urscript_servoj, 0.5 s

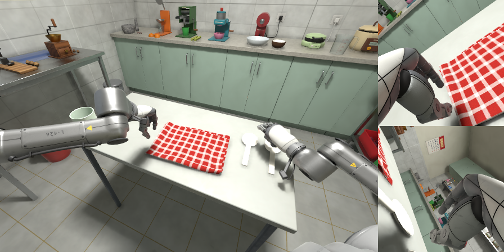R joints -30 59 23 120 -164 11 -162, 506 -524 65, 77 -32 -55, 64 38 67, 18, tips 15 27 134, 16 76 135, 7 47 80, -11 43 71. L joints 80 38 -78 111 49 -59 61, 638 -69 112, 7 -6 -100, -77 64 -9, 18, tips 15 -27 134, 16 -77 136, 6 -47 81, -11 -44 71. Torso joints 584. Head -21 39. Camera 134 -33 533, 72 -28 -63, -36 -93 0
servoj([-0.5167, 1.0279, 0.3956, 2.0954, -2.8654, 0.1990, -2.8295]) # right
rq_move(210) # right
set_thumb([0.015, 0.027, 0.134]) # right
set_index([0.016, 0.076, 0.135]) # right
set_middle([0.007, 0.047, 0.080]) # right
set_ring([-0.011, 0.043, 0.071]) # right
servoj([1.3954, 0.6672, -1.3571, 1.9381, 0.8468, -1.0288, 1.0608]) # left
rq_move(210) # left
set_thumb([0.015, -0.027, 0.134]) # left
set_index([0.016, -0.077, 0.136]) # left
set_middle([0.006, -0.047, 0.081]) # left
set_ring([-0.011, -0.044, 0.071]) # left
set_torso([0.584])
set_head([-0.3719, 0.6812])

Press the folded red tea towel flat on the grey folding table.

set_thumb([0.014, 0.026, 0.134]) # right
set_index([0.017, 0.075, 0.135]) # right
rq_move(161) # left
set_thumb([0.030, -0.103, 0.102]) # left
set_index([0.029, -0.154, 0.106]) # left
set_middle([0.005, -0.164, 0.112]) # left
set_ring([-0.019, -0.152, 0.110]) # left
